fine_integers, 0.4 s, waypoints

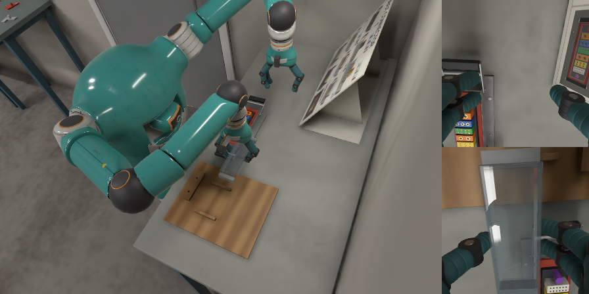R 436 3 83, -5 -3 -100, -99 -14 5, 43, tips 0 -30 145, 12 30 146, -12 30 146. L 426 276 126, 0 0 -100, 99 15 0, 70, tips 0 44 146, 12 -43 147, -12 -43 147. Base. Camera 785 -373 793, -45 42 -79, 80 58 -15
43599,309,8275,23387,-20222,-275,4268,0,-3019,14491,1151,2962,14618,-1152,2956,14637,42582,27591,12563,-20509,-23772,-57,6980,0,4397,14579,1151,-4305,14651,-1152,-4281,14668,0,0,0

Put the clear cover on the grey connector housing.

37952,9801,9275,23157,-20032,-499,2797,0,-1432,14088,1151,1702,14320,-1152,1605,14338,42571,27600,12602,-20393,-23842,-37,6926,0,4394,14585,1152,-4266,14605,-1152,-4341,14649,-11,31,0
